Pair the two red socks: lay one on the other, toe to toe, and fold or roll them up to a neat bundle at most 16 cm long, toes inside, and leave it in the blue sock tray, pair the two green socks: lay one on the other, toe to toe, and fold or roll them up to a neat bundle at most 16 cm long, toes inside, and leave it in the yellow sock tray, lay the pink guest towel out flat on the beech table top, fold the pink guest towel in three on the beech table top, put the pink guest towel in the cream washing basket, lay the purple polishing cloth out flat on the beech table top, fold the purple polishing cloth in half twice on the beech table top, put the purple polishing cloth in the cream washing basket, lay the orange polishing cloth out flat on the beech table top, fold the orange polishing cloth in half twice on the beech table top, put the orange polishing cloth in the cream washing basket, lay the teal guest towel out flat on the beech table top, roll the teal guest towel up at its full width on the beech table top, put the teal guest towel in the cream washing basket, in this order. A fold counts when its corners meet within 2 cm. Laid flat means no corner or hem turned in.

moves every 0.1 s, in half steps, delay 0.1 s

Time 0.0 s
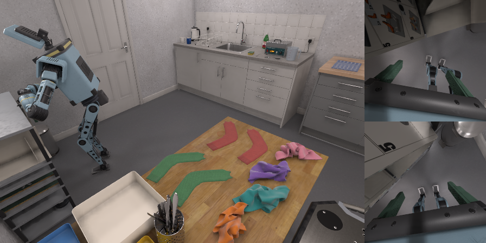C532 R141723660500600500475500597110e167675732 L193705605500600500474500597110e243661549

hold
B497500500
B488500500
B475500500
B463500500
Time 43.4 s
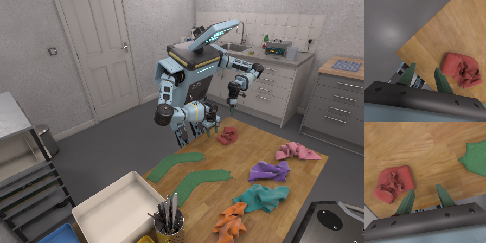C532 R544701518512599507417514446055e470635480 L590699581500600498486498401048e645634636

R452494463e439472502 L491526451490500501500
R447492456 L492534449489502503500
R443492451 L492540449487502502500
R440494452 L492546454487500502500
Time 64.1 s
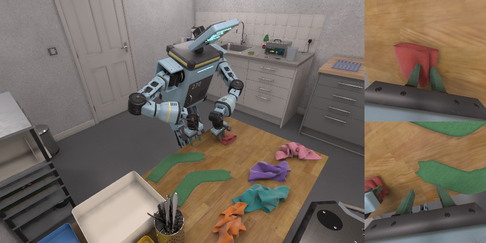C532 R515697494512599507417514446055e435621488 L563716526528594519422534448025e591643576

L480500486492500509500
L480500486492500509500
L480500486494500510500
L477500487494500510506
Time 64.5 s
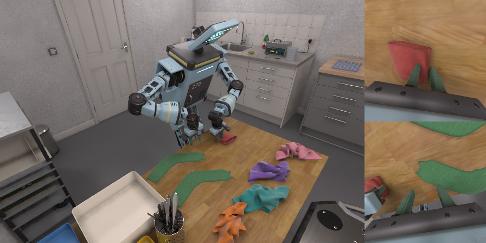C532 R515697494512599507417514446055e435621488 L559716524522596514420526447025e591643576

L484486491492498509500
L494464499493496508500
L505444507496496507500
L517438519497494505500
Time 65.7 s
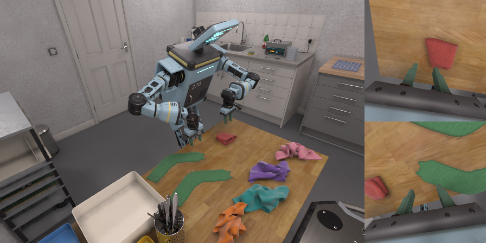C532 R515697494512599507417514446055e435621488 L577693546508600505423509437038e625638596

L564498574497494505500
L561500570498494503504e551492592
L556502567500494504500
L550502561499494506500
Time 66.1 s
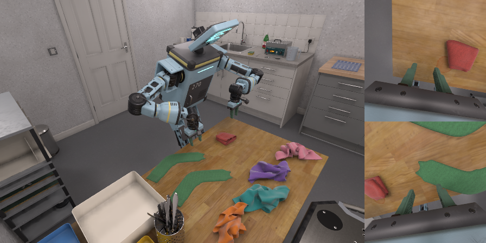C532 R515697494512599507417514446055e435621488 L591692562504600502426505433042e638637616

L542504552497494505500
L539502544495494504500
L525502528
L510502510500498500505
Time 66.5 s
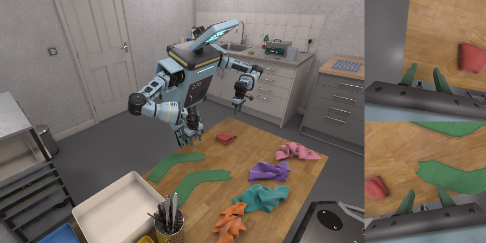C532 R515697494512599507417514446055e435621488 L599693571501600500429500430042e644636634

L502500501
hold
L500500500500500500497
hold
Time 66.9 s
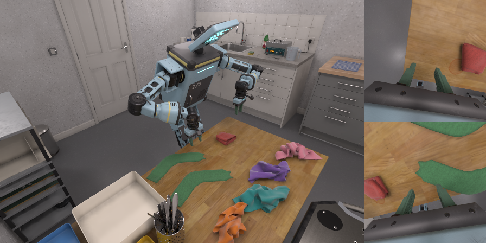C532 R515697494512599507417514446055e435621488 L600693573501600500429500429047e644636636

hold
R517502510501498498500
R534504522503494495500
R547506530503492495500
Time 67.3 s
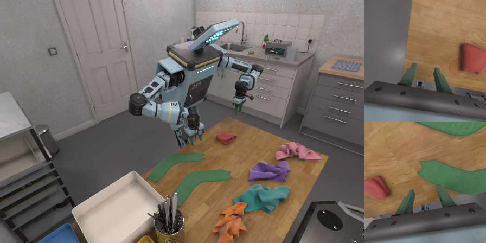C532 R518697496513599508418515445055e436621487 L600693573500600500429500429044e644636636

R556508535505494496500e550516478
R565512540506494494500
R570516543504494493500
R574518548503492495500
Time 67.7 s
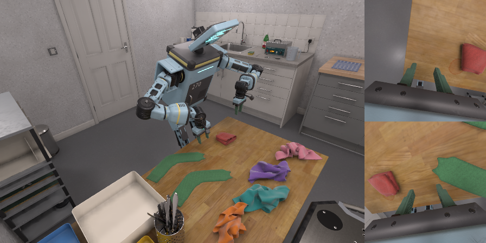C532 R528699502515598512421519442055e446625483 L600693573500600500429500429044e644636636

R578520550503492495500
R579524548505494496500
R577528547505494496500e583532497
R572532547504492493500
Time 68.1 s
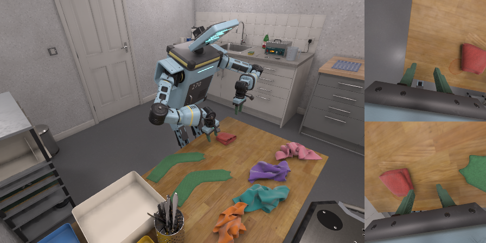C532 R547704514518597516425524439055e463633480 L600693573500600500429500429044e644636636

R563536543504492493500
R551542536503494495500
R543542529503494495500
R531542522504494493500
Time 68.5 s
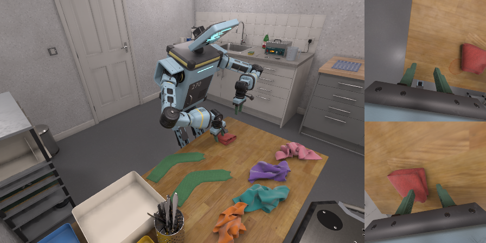C532 R559713523521596520429529435055e478641482 L600693573500600500429500429044e644636636

R519538515504494493500
R508524509
R502510504501498498494
R502504504e506496497
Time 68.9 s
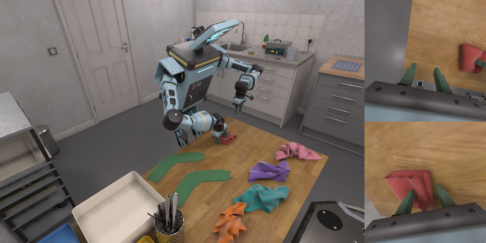C532 R563719526523595523433533434055e482646484 L600693573500600500429500429044e644636636

R504504505500500500488
R506504506
R505504503499500502493
R504506505
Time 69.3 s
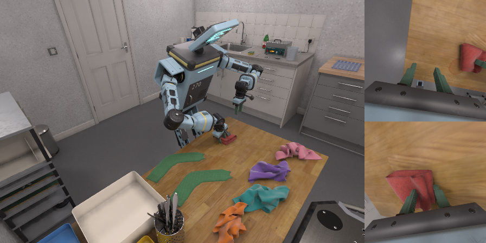C532 R564719526524594523433533434042e483646484 L600693573500600500429500429044e644636636

R505506503500500500490
R506506506500500500490
R504508505499500502492
R505510503
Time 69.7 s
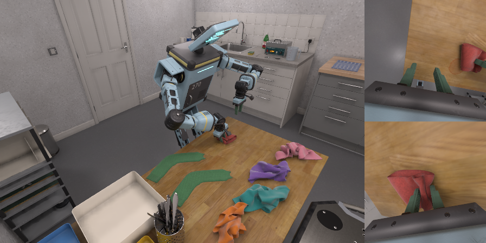C532 R565719528524594523433533433020e484646485 L600693573500600500429500429044e644636636

R505512503499500502491
R504512505
R503516506499502502493
R501516505499500502493
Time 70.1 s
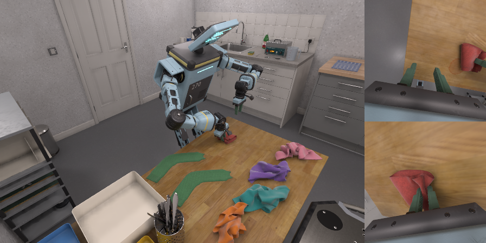C532 R567719528524594523433533433011e486647485 L600693573500600500429500429044e644636636

R499516502499500502494
R499516502501500503494
R499516502501500503495
hold
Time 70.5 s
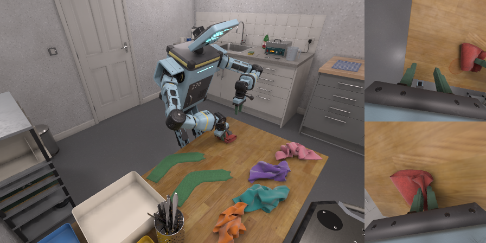C532 R567719529524594523433533433011e486647485 L600693573500600500429500429044e644636636

hold
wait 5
R500500504494500506500
R503480506492500509500
R507460508490500510500
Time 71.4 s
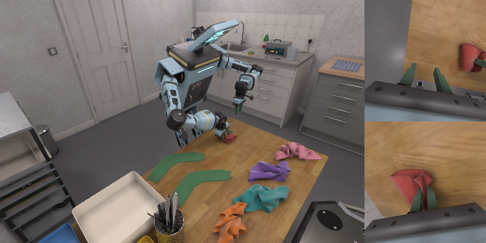C532 R567719529523595522433532433011e487647485 L600693573500600500429500429044e644636636

R507442508490500510500
R508432509490500510500
R508430509492500509500e538460494
R510434510492500509500
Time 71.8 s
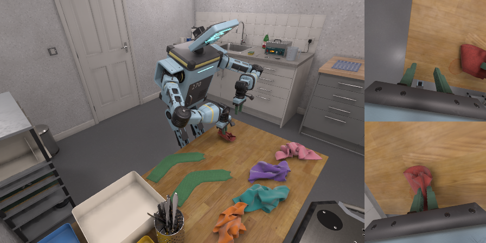C532 R569706531515598514431520431010e494642484 L600693573501600500429500429044e645636636

R511438513491500511500
R509446512491500511500
R504456509491500508500
R501474505
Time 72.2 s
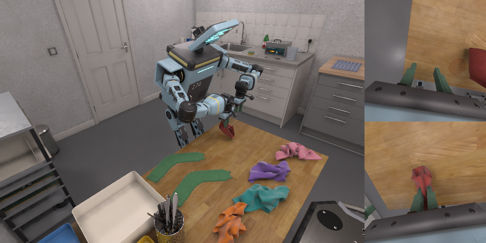C532 R571693533508599508430511430010e503634484 L600693573500600500429500429044e644636636

hold
hold
hold
hold
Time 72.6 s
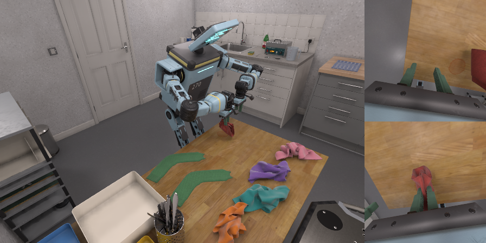C532 R571691534507600506430509430010e505632484 L600693573500600500429500429044e644636636

hold
hold
hold
hold
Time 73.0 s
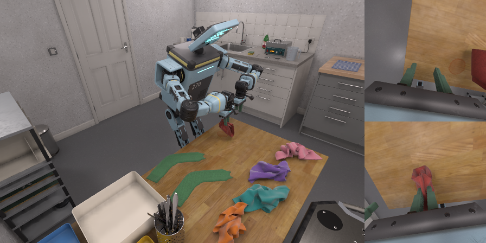C532 R571691534507600506430509430010e505632484 L600693573500600500429500429044e644636636

R495482497
R487462490
R475454483
R465458477
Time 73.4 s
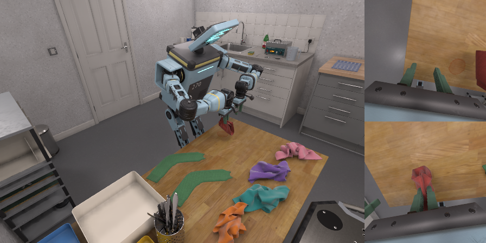C532 R569686532507600506430509430010e503631483 L600693573500600500429500429044e644636636

R455462470502500501500
R448466463e433472480
R440472456
R434474450500500500500
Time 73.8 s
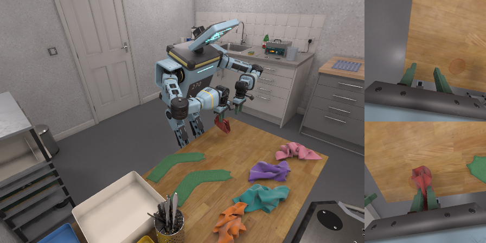C532 R560678527507600507430510430010e492625479 L600693573500600500429500429044e644636636

R429478447
R425476443
R421480441502500501500
R419484440
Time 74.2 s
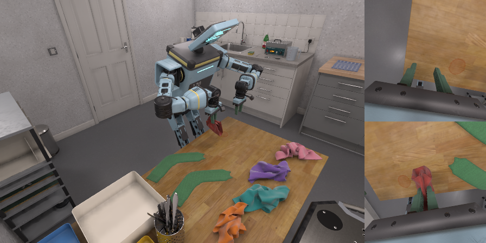C532 R543673514508599507430510430010e472621477 L600693573500600500429500429044e644636636

R418488441500500500500
R419490440
R419492440500502500500
R419494440
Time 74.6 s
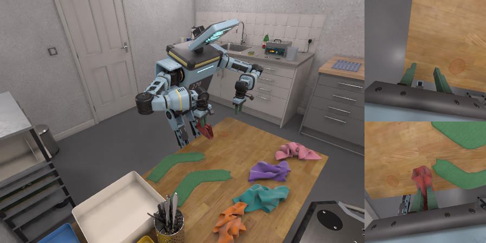C532 R526670501508599507430511430010e448617482 L600693573500600500429500429044e644636636

R422494439501500498500
R426496444
R428496445
R432498447
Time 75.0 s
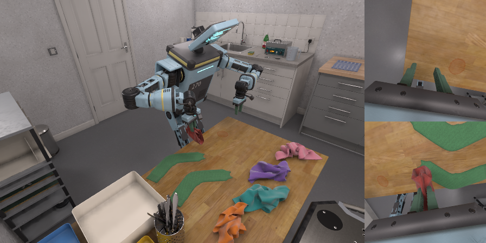C532 R509669488510599508430513430010e429613491 L600693573500600500429500429044e644636636

R436498451502500501500
R437498457
R441500459500500500500e468494532
R447500460 Le503498499
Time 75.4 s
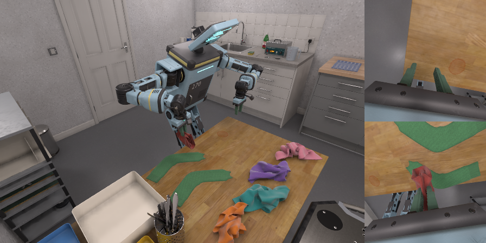C532 R495668478509599509430513430010e419610499 L600693573500600500429500429044e644636636

R456498465e479500520
R464494470 L501496498500500500500
R479502484502500501500
hold
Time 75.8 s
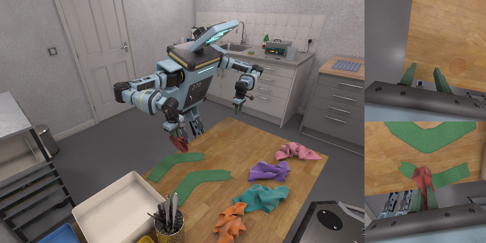C532 R486668471510599509430513430010e414610504 L600693573500600500429500429044e645636636

hold
hold
hold
hold
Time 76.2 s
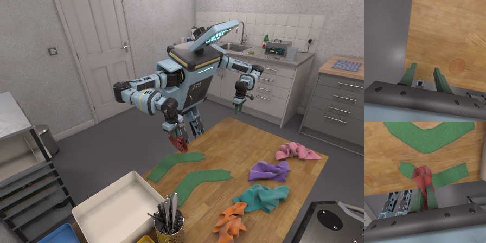C532 R486668471510599510430514430010e414609504 L600693573500600500429500429044e645636635

hold
hold
B501499500
B501496500
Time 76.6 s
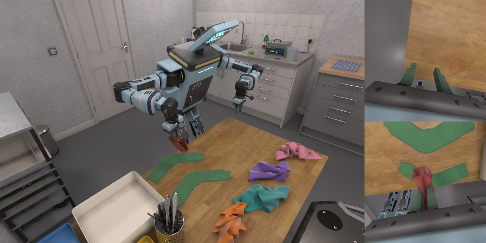C532 R486668471510599510430513430010e414609504 L600693573500600500429500429044e645636635

B500493500
R498502499 B500489500
B500486500
B500484500
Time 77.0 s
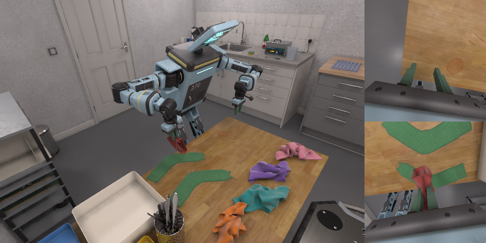C532 R484668469509599509430513430010e412609502 L598693571500600500429500429044e643636633

B500482500
B500479500
L500500500 B500476500
B500473500
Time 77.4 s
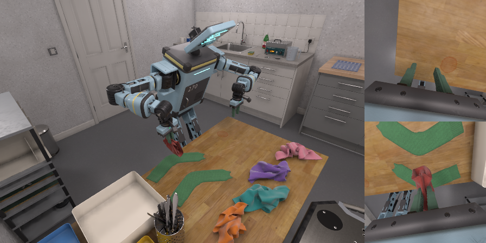C532 R478668463509599509430513430010e407609496 L592693565500600500429500429044e637636628

B500471500
B500469500
B500468500
B500466500
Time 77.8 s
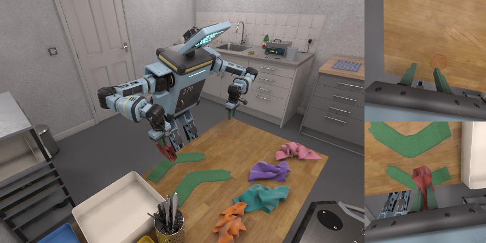C532 R469668453510599510430513430010e398609488 L583693556500600500429500429044e629636619

B500464500
B500463500
B500462500
B500461500
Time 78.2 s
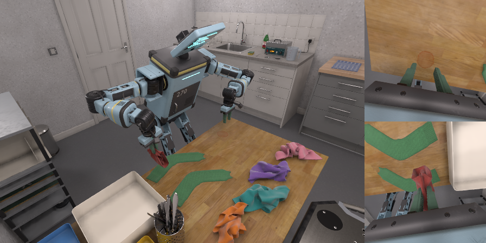C532 R458668443510599510430513430010e387609477 L572693545500600500429500429044e618636609

B500461500
B499460500
B499460500
B500460500
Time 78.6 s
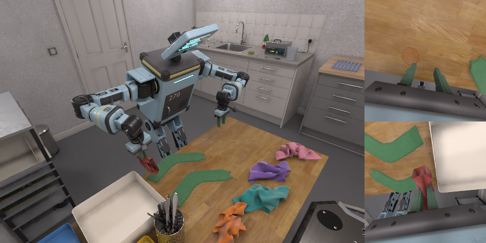C532 R445668431510599510430513430010e375609465 L560693533500600500429500429044e606636597

B500460500
B500460500
B500462499
B500463499
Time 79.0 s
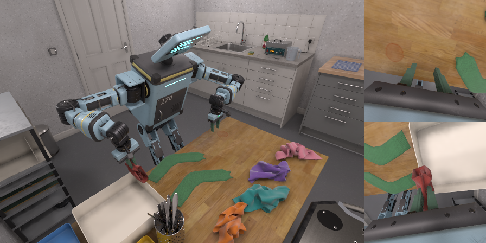C532 R433668419510599510430514430010e363609453 L547693521500600500429500429044e593636585

B500464500
B500465501
B500466500
B500468500
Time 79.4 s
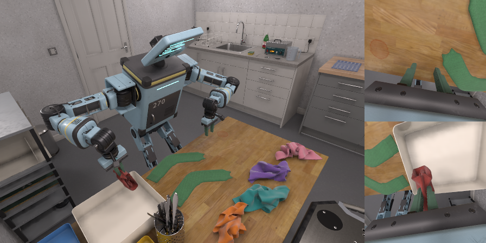C532 R423668409510599510430514430010e351609442 L538693511500600500429500429044e582636574

B500471500
B500473500
B500475500
B500477500
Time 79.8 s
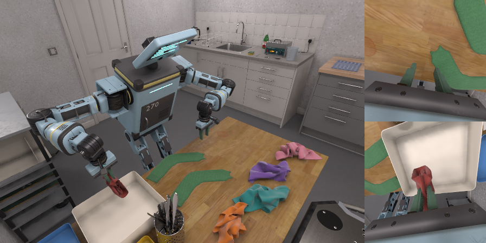C532 R413668399510599510430514430010e342609433 L527693501500600500429500430044e573636565

B500480500
B500482500
B500485500
B500488500
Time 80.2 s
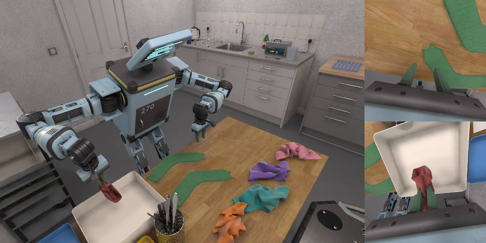C532 R407668393510599510430514430010e336609427 L521693495500600500429500429044e567636558

B500491500
B500494500
hold
hold
